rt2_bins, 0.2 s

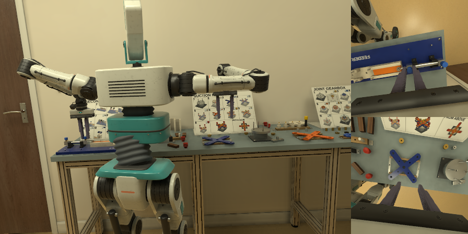R 369 -384 168, 0 0 -100, 23 -97 0, 60. L 230 432 76, 0 0 -100, -20 98 -1, 21. Base. Camera -1052 -458 434, 95 24 -18, 24 -97 -5

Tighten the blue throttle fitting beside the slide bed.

0 128 128 128 128 128 128 135 128 128 128 128 128 128 227 128 128 128
